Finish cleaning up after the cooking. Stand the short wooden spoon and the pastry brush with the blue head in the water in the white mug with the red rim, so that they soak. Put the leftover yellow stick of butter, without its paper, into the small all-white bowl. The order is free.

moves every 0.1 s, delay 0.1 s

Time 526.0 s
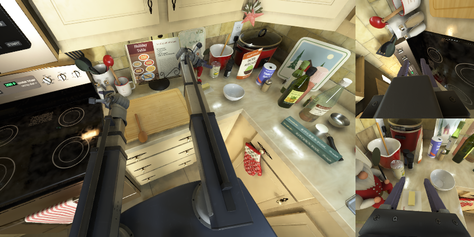C553 R554644471574553541549500413052e511610421 L399638391432544559501581441032e444610330

hold
hold
hold
R500502500e500503500 L499502499e500503500
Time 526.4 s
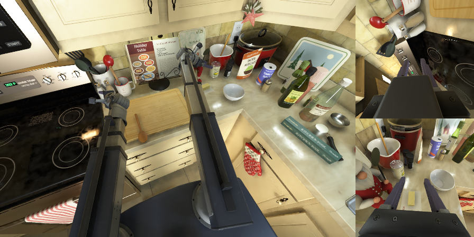C553 R554644471574553541549500413052e511610420 L399638391432544559501581441032e444610330

R500508500e500509500 L499508499e500509500
R500515499e500516500 L500515500e500516500
R500521499e501520500 L500521500e500520501
R500526499e501523500 L500526499e499523501
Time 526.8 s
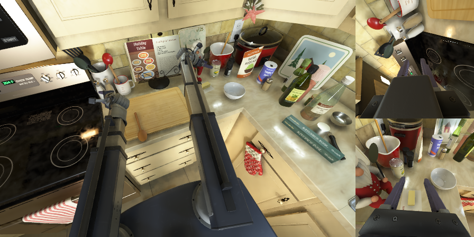C553 R554644471574553541549500413052e511609421 L399638392432544559501581441032e444609330

R500529500e502524501 L499530499e498524501
R500528499e502523501 L499528499e499523501
R500525499e501523500 L500525499e500523501
R499525499e500523500 L500525499e500523500
